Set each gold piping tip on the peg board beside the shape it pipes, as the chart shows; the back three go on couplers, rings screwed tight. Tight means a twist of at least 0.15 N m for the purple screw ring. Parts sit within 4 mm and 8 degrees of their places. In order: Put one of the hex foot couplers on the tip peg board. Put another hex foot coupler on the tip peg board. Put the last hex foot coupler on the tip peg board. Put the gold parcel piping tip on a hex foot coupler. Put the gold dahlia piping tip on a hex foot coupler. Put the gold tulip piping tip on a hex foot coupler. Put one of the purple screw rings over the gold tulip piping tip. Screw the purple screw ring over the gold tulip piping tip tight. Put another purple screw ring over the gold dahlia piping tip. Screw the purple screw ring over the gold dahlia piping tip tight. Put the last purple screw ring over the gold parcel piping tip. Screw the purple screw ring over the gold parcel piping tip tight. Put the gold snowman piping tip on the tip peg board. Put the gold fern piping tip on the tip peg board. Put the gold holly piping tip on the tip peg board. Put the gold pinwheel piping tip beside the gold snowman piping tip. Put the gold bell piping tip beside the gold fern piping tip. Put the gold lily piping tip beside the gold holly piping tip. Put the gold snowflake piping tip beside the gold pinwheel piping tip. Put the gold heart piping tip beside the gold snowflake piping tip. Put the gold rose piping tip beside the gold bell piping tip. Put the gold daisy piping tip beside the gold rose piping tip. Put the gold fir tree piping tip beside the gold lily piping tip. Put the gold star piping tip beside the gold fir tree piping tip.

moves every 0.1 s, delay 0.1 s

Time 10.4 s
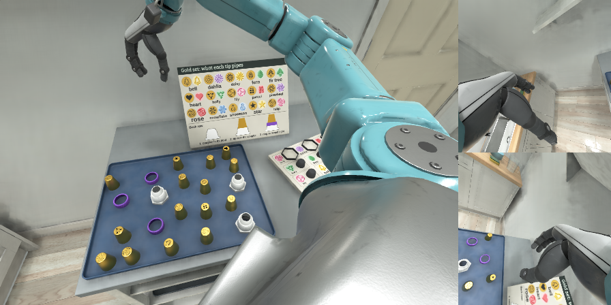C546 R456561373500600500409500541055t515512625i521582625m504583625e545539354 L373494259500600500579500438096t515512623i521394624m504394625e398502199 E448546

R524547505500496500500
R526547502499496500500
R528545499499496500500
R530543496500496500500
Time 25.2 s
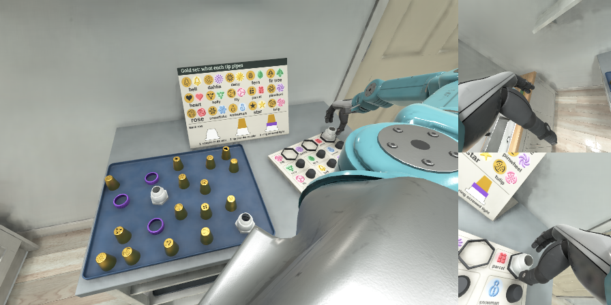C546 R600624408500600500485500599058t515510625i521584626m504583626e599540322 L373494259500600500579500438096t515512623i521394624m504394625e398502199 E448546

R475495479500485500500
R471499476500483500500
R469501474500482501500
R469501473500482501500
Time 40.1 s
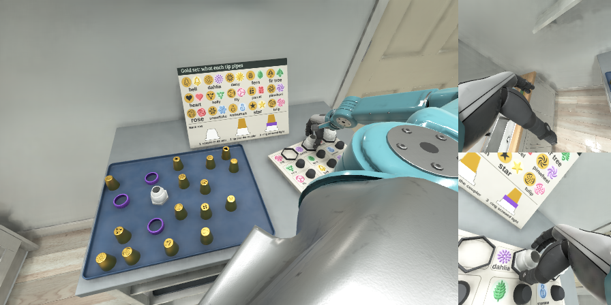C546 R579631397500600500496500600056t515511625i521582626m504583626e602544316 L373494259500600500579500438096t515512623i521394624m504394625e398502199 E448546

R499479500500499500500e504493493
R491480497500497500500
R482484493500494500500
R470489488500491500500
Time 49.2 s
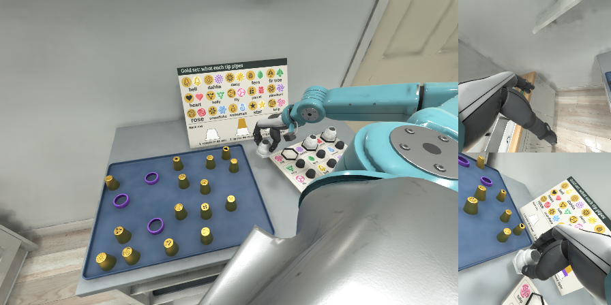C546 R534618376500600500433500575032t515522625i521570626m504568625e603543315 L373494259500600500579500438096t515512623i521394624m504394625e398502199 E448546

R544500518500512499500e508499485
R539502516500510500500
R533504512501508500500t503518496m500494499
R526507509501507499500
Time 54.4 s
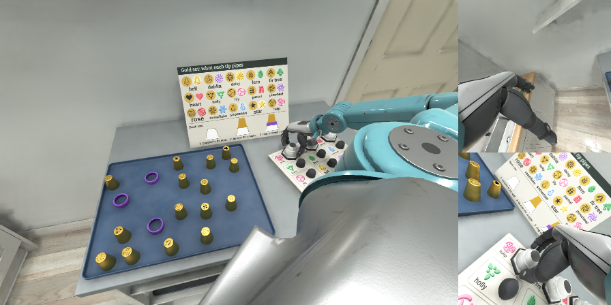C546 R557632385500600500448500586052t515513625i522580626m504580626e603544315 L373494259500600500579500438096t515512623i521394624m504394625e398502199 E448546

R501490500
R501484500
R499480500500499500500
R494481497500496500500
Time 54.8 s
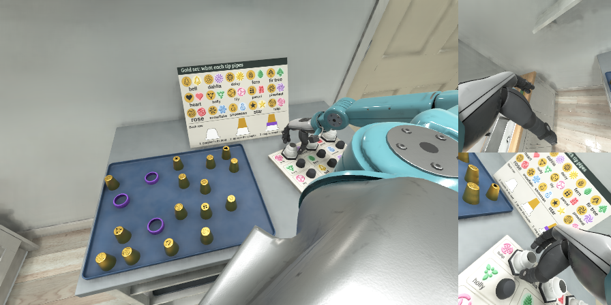C546 R558628385500600500448500586052t515513625i522580626m504580626e604543313 L373494259500600500579500438096t515512623i521394624m504394625e398502199 E448546

R489485492500492500500e503497494
R485490487500489500500
R481493485500487500500
R478497482500485500500
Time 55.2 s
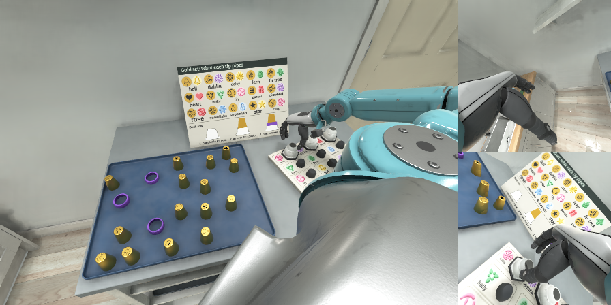C546 R552621381500600500438500578052t515513625i522580626m504580626e605540311 L373494259500600500579500438096t515512623i521394624m504394625e398502199 E448546

R476500481500483500500
R475501481499482500500e498503504
R475501481499482500500
R475501481500482500500
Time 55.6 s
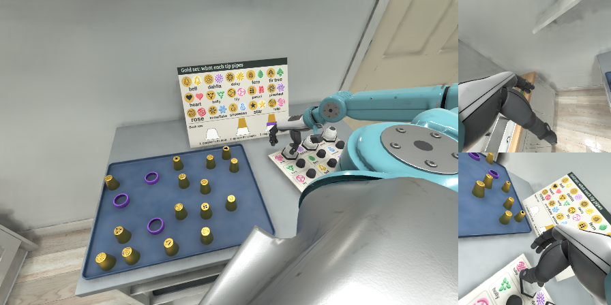C546 R544621374500600500423500563052t515513625i522580626m504580626e605540312 L373494259500600500579500438096t515512623i521394624m504394625e398502199 E448546

R475502481500482500500
R476502481500483500500
R476502481499483501500
R476502481499483501500
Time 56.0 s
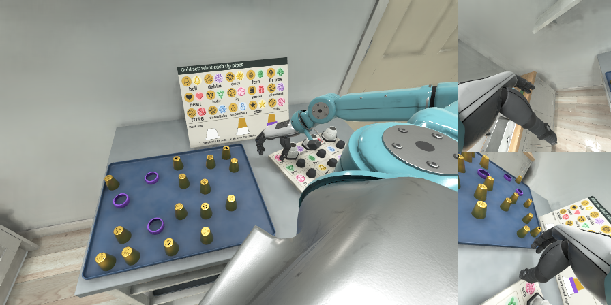C546 R532621365501600500408500538052t515513625i522580626m504580626e602541316 L373493259500600500579500438096t515512623i521394624m504394625e399502199 E448546

R476501482500482500500
R476501482500482500500
R475501481500483500500
R475502480500483500500
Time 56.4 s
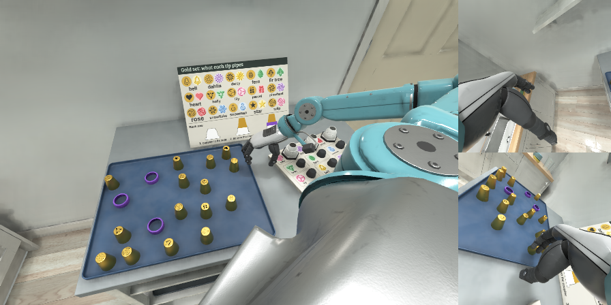C546 R523622358500600500401500516052t515513625i522580626m504580626e600542321 L373493259500600500579500438096t515512623i521394624m504394625e399502199 E448546

R476503480499482500500
R476502481499482500500
R476501481500483500500
R475502480500483500500
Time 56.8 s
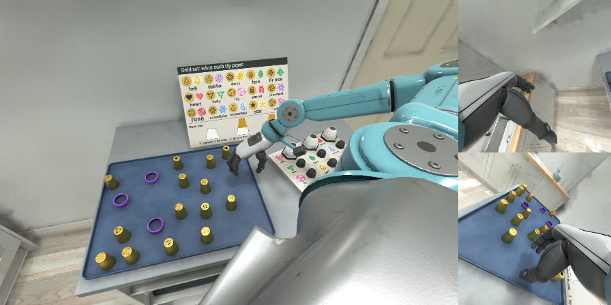C546 R511623349500600500401500487052t515513625i522580626m504580626e592542330 L373493259500600500579500438096t515512623i521394624m504394625e399502199 E448546

R475502480500483500500
R475502481500482500500
R476502481500482501500
R477502481499483500500
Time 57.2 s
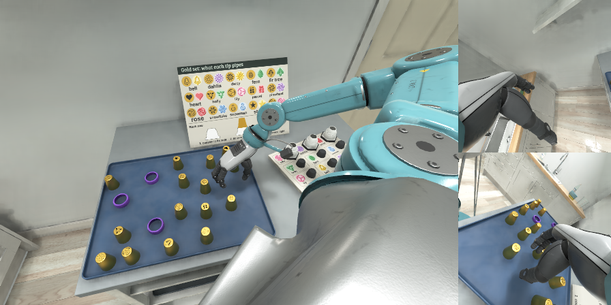C546 R500624340501600500408501461052t515513625i522580626m504580626e582543339 L373493259500600500579500438096t515512623i521394624m504394625e399502199 E448546

R477501481499483500500e470497520
R476501482500483500500
R477502483500484501500
R482504485500487500500
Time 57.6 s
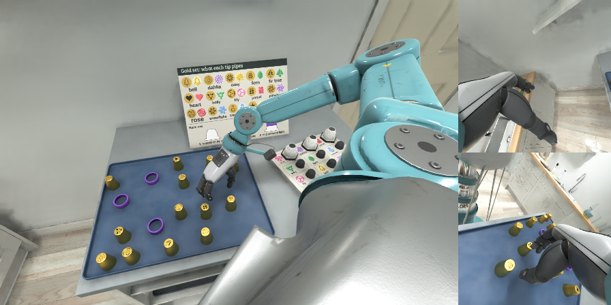C546 R490625333500600500421500439052t515513625i522580626m504580626e568544347 L373495259500600500579500438096t515512623i521394624m504394625e398503199 E448546

R486503488500490500500
R487504490500491500500e477499509
R488507491500492500500
R492513495500494500500
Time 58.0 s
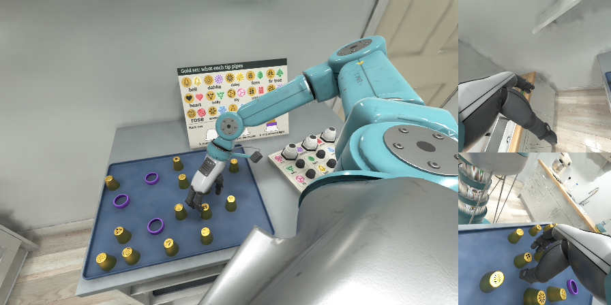C546 R485626328500600500430500429052t515513625i522580626m504580626e561543350 L373494259500600500579500438096t515512623i521394624m504394625e398502199 E448546

R498519497
R501518499
R501514499
R499511499
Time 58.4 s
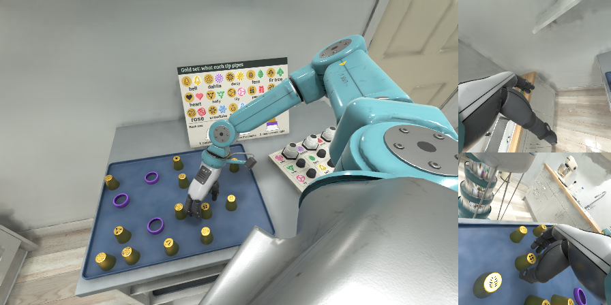C546 R483632326501600500434500425052t515513625i522580626m504580626e555545352 L373493259500600500579500438096t515512623i521394624m504394625e398502199 E448546

R499509500
R500505500
hold
hold
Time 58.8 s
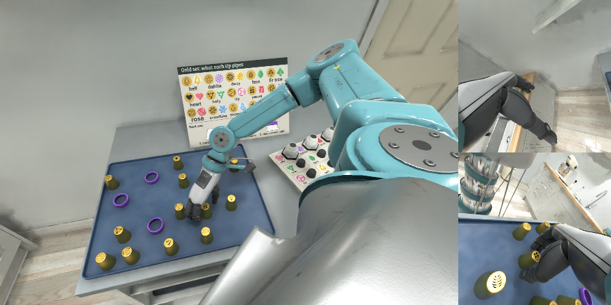C546 R483636326500600500434500425052t515513625i522580626m504580626e554546352 L373493259500600500579500438096t515512623i521394624m504394625e398502199 E448546

Rt500505500i500497500m500497500
Rt500508500i500495500m500495500
Ri500495500m500495500
Rt500506500i500494500m500495500
Rt500505500i500494500m500495500
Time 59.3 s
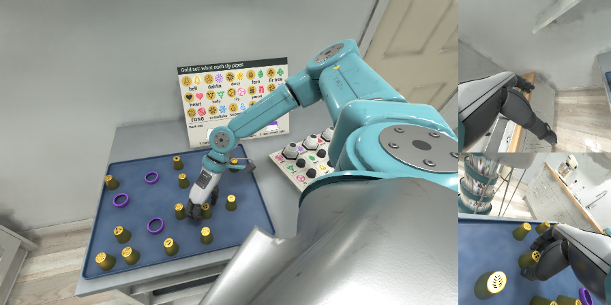C546 R483636326500600500434500425041t515520625i522576626m504576626e554546352 L373493259500600500579500438096t515512623i521394624m504394625e399502199 E448546

Rt500505500i500494500m500494500
Rt500505500i500494500m500494500
Rt500505500i500494500m500494500
Rt499505500i500494500m500494500
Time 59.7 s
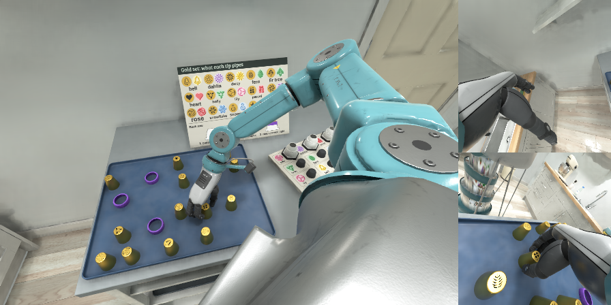C546 R483636326500600500434500425029t516525625i522569626m504569626e554546352 L373493259500600500579500438096t515512623i521394624m504394625e399502199 E448546

Rt499501500i500499500m500494500
Rt500504499i499497499m500499499
Rt501509497i499495498m500499498
Rt501514496i499492498m501498498
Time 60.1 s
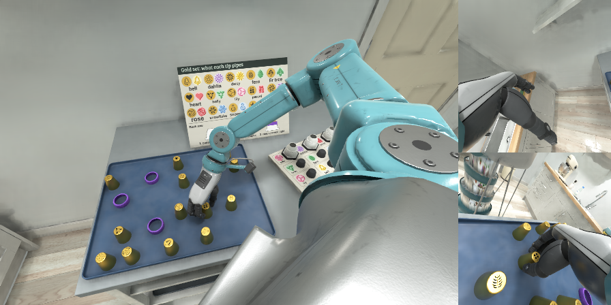C546 R483636326500600500434500425025t515526625i521566626m504565626e554546352 L373493259500600500579500438096t515512623i521394624m504394625e399502199 E448546

Rt501514496m501496499
Rt501512497i500492498
hold
Rm500495498
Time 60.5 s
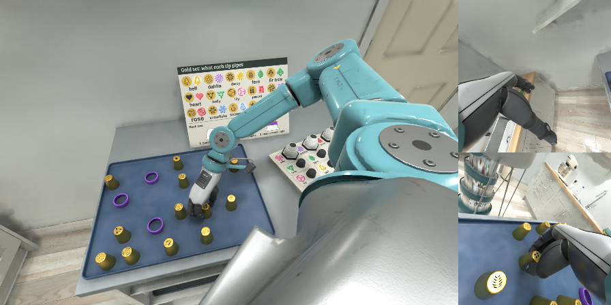C546 R483636326500600500434500425023t515528624i521566626m504566626e554546352 L373493259500600500579500438096t515512623i521394624m504394625e399502199 E448546

hold
hold
R500495501
R500489501
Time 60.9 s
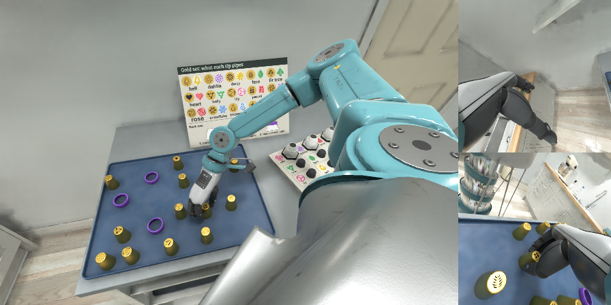C546 R483636326500600500434500425023t515528624i522566626m504566625e554546352 L373493259500600500579500438096t515512623i521394624m504394625e399502199 E448546

R500482501
R500478500
R501474500
R504473501500502500500e514489496
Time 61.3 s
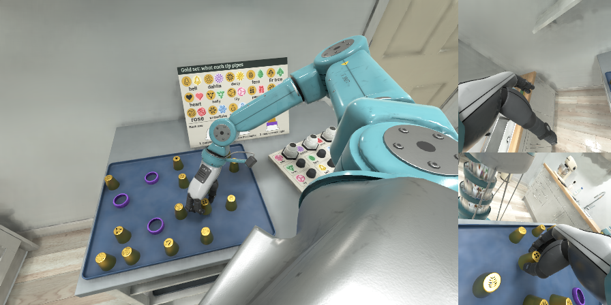C546 R483629326500600500434500425023t515528624i522566626m504566625e557544351 L373493259500600500579500438096t515512623i521394624m504394625e398502199 E448546

R510479506500506500500
R517487511500509500500
R524492517500513500500
R528495520500516500500
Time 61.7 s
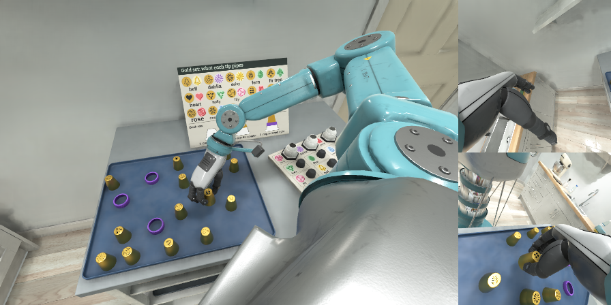C546 R488620330500600500426500432023t515528624i522566626m504566625e570542346 L373494259500600500579500438096t515512623i521394624m504394625e398502199 E448546

R531498521500517500500
R533499521500517500500
R534500522500517500500
R534500523500518499500
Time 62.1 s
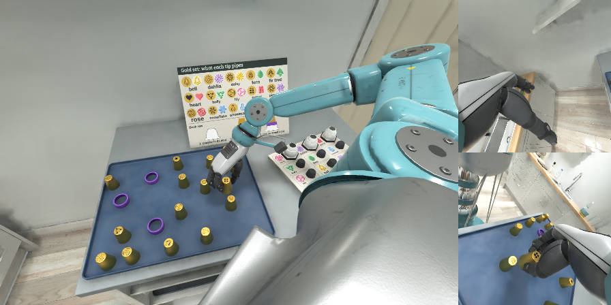C546 R500619338500600500413500450023t515528624i522566626m504566625e583543338 L373494259500600500579500438096t515512623i521394624m504394625e398502199 E448546

R533499523500518499500
R532498523500518500500
R532498523500517500500e521503473
R533499523500517500500t502512497i499492498
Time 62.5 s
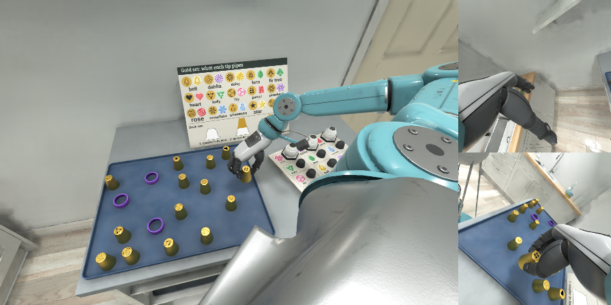C546 R514619347500600500403500475023t515528624i522565626m504566625e595544326 L373494259500600500579500438096t515512623i521394624m504394625e398502199 E448546

R533498523500518500500
R533498522500518499500e515502477
R533498522500518499500
R532498523500518500500
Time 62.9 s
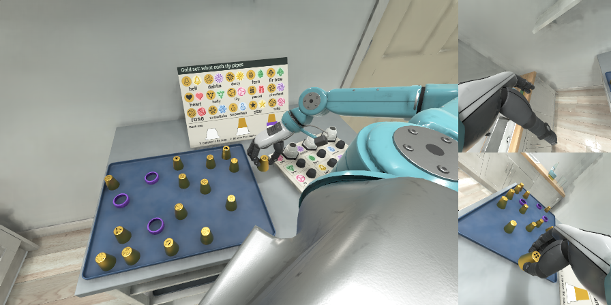C546 R530618358500600500400500504023t516528624i521566626m504566625e603546314 L373494259500600500579500438096t515512623i521394624m504394625e398502199 E448546

R531498523500517500500
R531498523501517500500
R531498522501518499500
R531498522500518499500
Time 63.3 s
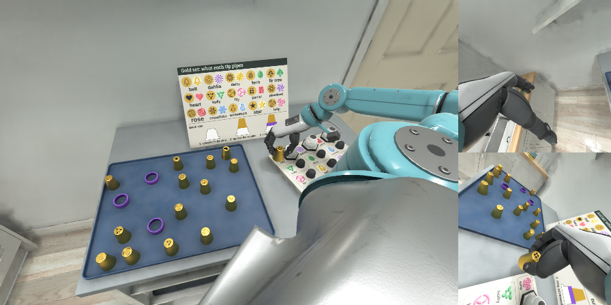C546 R543617368500600500404500529023t516528624i521566626m504566625e606545308 L373494259500600500579500438096t515512623i521394624m504394625e398502199 E448546

R532498523500518500500
R533498523500518500500e503502492
R533498523500518500500
R533498523501517500500
